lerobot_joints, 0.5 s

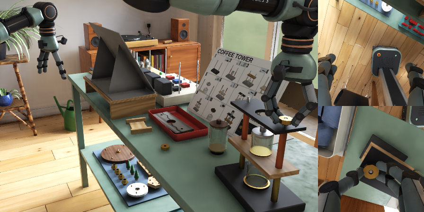R joints 6 61 60 62 -82 -116, 385 -683 246, 0 0 -100, 0 100 0, 20, tips 0 -20 145, 12 17 146, -12 15 146. L joints -4 0 110 0 -106 90, 389 238 193, 0 0 -100, 0 -100 0, 126, tips 0 75 145, 12 -74 147, -12 -74 147. Torso joints 940. Base. Camera -304 -889 525, 72 60 -36, 64 -77 0
{"right_j1.pos": 6.4, "right_j2.pos": 61.4, "right_j3.pos": 59.9, "right_j4.pos": 61.7, "right_j5.pos": -81.6, "right_j6.pos": -116.5, "right_grip.pos": 16, "right_thumb_x.pos": 0.0, "right_thumb_y.pos": -20.4, "right_thumb_z.pos": 145.3, "right_index_x.pos": 11.5, "right_index_y.pos": 17.4, "right_index_z.pos": 146.2, "right_middle_x.pos": -11.5, "right_middle_y.pos": 15.5, "right_middle_z.pos": 146.3, "left_j1.pos": -4.1, "left_j2.pos": 0.4, "left_j3.pos": 110.5, "left_j4.pos": 0.4, "left_j5.pos": -106.4, "left_j6.pos": 90.1, "left_grip.pos": 100, "left_thumb_x.pos": 0.0, "left_thumb_y.pos": 75.1, "left_thumb_z.pos": 145.4, "left_index_x.pos": 11.5, "left_index_y.pos": -74.1, "left_index_z.pos": 146.5, "left_middle_x.pos": -11.5, "left_middle_y.pos": -74.1, "left_middle_z.pos": 146.5, "t1.pos": 940.4, "forward.pos": 0.0, "left.pos": 0.0, "turn_left.pos": 0.0}

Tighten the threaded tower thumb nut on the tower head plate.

{"right_j1.pos": 6.0, "right_j2.pos": 61.5, "right_j3.pos": 60.2, "right_j4.pos": 62.2, "right_j5.pos": -81.5, "right_j6.pos": -53.3, "right_grip.pos": 3, "right_thumb_x.pos": 0.0, "right_thumb_y.pos": 1.7, "right_thumb_z.pos": 136.3, "right_index_x.pos": 11.5, "right_index_y.pos": 3.1, "right_index_z.pos": 141.0, "right_middle_x.pos": -11.5, "right_middle_y.pos": 0.5, "right_middle_z.pos": 140.3, "left_j1.pos": -4.1, "left_j2.pos": 0.6, "left_j3.pos": 110.4, "left_j4.pos": 0.6, "left_j5.pos": -106.4, "left_j6.pos": 90.2, "left_grip.pos": 100, "left_thumb_x.pos": 0.0, "left_thumb_y.pos": 75.2, "left_thumb_z.pos": 145.4, "left_index_x.pos": 11.5, "left_index_y.pos": -74.1, "left_index_z.pos": 146.5, "left_middle_x.pos": -11.5, "left_middle_y.pos": -74.1, "left_middle_z.pos": 146.5, "t1.pos": 940.3, "forward.pos": 0.0, "left.pos": 0.0, "turn_left.pos": 0.0}
